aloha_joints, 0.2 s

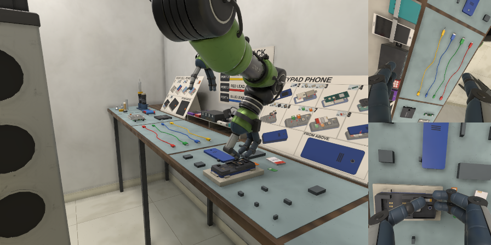R joints -7 2 74 17 -108 11, 408 -125 36, 11 17 -98, 99 -12 9, 13, tips 0 -16 129, 12 14 130, -12 15 131. L joints 1 58 12 -1 -115 -2, 636 237 218, -10 0 -100, -100 0 10, 126, tips 0 75 145, 12 -74 147, -12 -74 147. Torso joints 817. Base. Camera -132 -477 280, 66 72 -21, 74 -68 -2
[0.025, 1.007, 0.211, -0.020, -2.013, -0.027, 1.00, 0.000, 0.075, 0.145, 0.012, -0.074, 0.147, -0.012, -0.074, 0.147, -0.129, 0.038, 1.283, 0.299, -1.878, 0.187, 0.10, 0.000, -0.016, 0.129, 0.012, 0.014, 0.130, -0.012, 0.015, 0.131, 0.817, 0.000, 0.000, 0.000]

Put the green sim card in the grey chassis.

[0.025, 1.007, 0.211, -0.020, -2.013, -0.027, 1.00, 0.000, 0.075, 0.145, 0.012, -0.074, 0.147, -0.012, -0.074, 0.147, -0.136, 0.076, 1.271, 0.263, -1.943, 0.228, 0.11, 0.000, -0.016, 0.129, 0.012, 0.014, 0.130, -0.012, 0.015, 0.131, 0.817, 0.000, 0.000, 0.000]
